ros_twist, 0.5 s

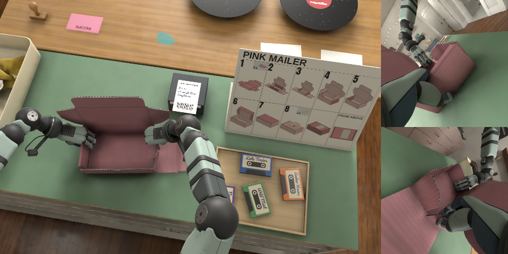R 614 -160 42, 23 1 -97, -6 100 -1, 0, tips 12 34 105, 18 44 105, 2 47 106, -10 50 102. L 603 71 16, -4 -20 -98, 9 97 -21, 6, tips 13 -31 104, 17 -50 105, 3 -49 105, -10 -48 102. Base. Camera 224 -263 1100, 38 0 -92, 1 -100 1

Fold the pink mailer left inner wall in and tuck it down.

right_twist: {linear: {x: 0.000, y: 0.000, z: 0.000}, angular: {x: 0.00, y: 0.00, z: 0.00}}
right_gripper: {position: 0.004}
right_thumb: {thumb_x: -0.004, thumb_y: -0.021, thumb_z: 0.006}
right_index: {index_x: 0.000, index_y: 0.011, index_z: 0.001}
right_middle: {middle_x: -0.002, middle_y: 0.017, middle_z: 0.005}
right_ring: {ring_x: 0.000, ring_y: 0.009, ring_z: 0.001}
left_twist: {linear: {x: 0.000, y: 0.000, z: 0.000}, angular: {x: 0.00, y: 0.00, z: 0.00}}
left_gripper: {position: 0.000}
left_thumb: {thumb_x: 0.000, thumb_y: 0.000, thumb_z: 0.000}
left_index: {index_x: 0.000, index_y: 0.000, index_z: 0.000}
left_middle: {middle_x: 0.000, middle_y: 0.000, middle_z: 0.000}
left_ring: {ring_x: 0.000, ring_y: 0.000, ring_z: 0.000}
cmd_vel: {linear: {x: 0.000, y: 0.000}, angular: {z: 0.000}}
